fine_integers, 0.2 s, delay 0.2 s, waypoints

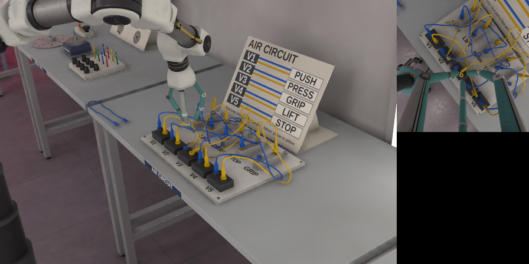R 377 -524 153, 24 4 -97, -12 -99 -7, 23, tips 0 -18 199, 16 9 200, -15 9 199. Base. Camera -893 -1239 902, 77 42 -48, 44 -89 -7
37735,-52411,15345,-30561,2020,-3657,2343,0,-1828,19948,1617,882,19962,-1523,893,19917,0,0,0

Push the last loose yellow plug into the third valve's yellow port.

39081,-53273,14170,-30496,5807,278,2354,0,-1831,19946,1712,961,19999,-1647,985,19989,-7,12,1
